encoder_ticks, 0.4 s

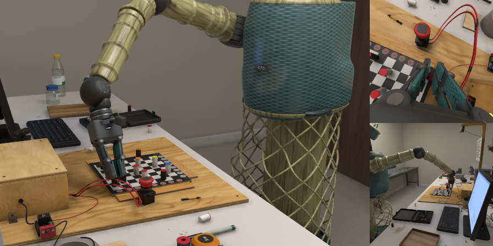R joints 110 2 25 60 5 -41 106, 986 44 65, 13 48 -87, 96 -26 0, 16. Torso joints 629. Camera 1755 967 562, -72 -63 -29, -66 75 1
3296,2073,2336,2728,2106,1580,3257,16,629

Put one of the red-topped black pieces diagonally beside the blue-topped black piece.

3346,2078,2339,2771,2109,1568,3253,11,629
